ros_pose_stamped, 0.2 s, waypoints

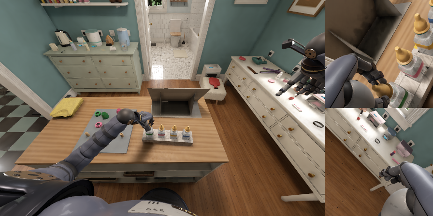R 604 -453 405, 0 0 -100, 43 -90 0, 96, tips 15 -12 123, 21 106 124, 4 106 125, -13 107 122, -28 104 102. L 468 175 139, 0 0 -100, -93 38 0, 18, tips 15 -29 124, 24 -62 125, 6 -62 125, -10 -43 56, -22 -42 51. Base. Camera 128 16 706, 66 14 -74, 20 -98 0
right_pose: {position: {x: 0.6038, y: -0.4528, z: 0.4050}, orientation: {x: 0.976, y: 0.218, z: -0.002, w: 0.002}}
right_gripper: {position: 0.0960}
right_thumb: {thumb_x: 0.0150, thumb_y: -0.0120, thumb_z: 0.1231}
right_index: {index_x: 0.0211, index_y: 0.1057, index_z: 0.1242}
right_middle: {middle_x: 0.0040, middle_y: 0.1062, middle_z: 0.1253}
right_ring: {ring_x: -0.0125, ring_y: 0.1067, ring_z: 0.1216}
right_little: {little_x: -0.0282, little_y: 0.1044, little_z: 0.1022}
left_pose: {position: {x: 0.4676, y: 0.1746, z: 0.1393}, orientation: {x: 0.558, y: -0.830, z: 0.001, w: 0.000}}
left_gripper: {position: 0.0179}
left_thumb: {thumb_x: 0.0153, thumb_y: -0.0292, thumb_z: 0.1243}
left_index: {index_x: 0.0240, index_y: -0.0620, index_z: 0.1254}
left_middle: {middle_x: 0.0065, middle_y: -0.0621, middle_z: 0.1253}
left_ring: {ring_x: -0.0101, ring_y: -0.0435, ring_z: 0.0557}
left_little: {little_x: -0.0221, little_y: -0.0419, little_z: 0.0510}
base: {forward: 0.0000, left: 0.0000, turn_left: 0.000}

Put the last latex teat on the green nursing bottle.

right_pose: {position: {x: 0.6035, y: -0.4521, z: 0.4051}, orientation: {x: 0.976, y: 0.218, z: -0.002, w: 0.002}}
right_thumb: {thumb_x: 0.0149, thumb_y: -0.0119, thumb_z: 0.1231}
left_pose: {position: {x: 0.4676, y: 0.1749, z: 0.1384}, orientation: {x: 0.558, y: -0.830, z: 0.001, w: 0.000}}
left_gripper: {position: 0.0215}
left_thumb: {thumb_x: 0.0154, thumb_y: -0.0264, thumb_z: 0.1244}
left_index: {index_x: 0.0242, index_y: -0.0646, index_z: 0.1255}
left_middle: {middle_x: 0.0065, middle_y: -0.0646, middle_z: 0.1254}
left_ring: {ring_x: -0.0104, ring_y: -0.0429, ring_z: 0.0558}
left_little: {little_x: -0.0215, little_y: -0.0415, little_z: 0.0510}
base: {forward: 0.0000, left: 0.0001, turn_left: -0.001}
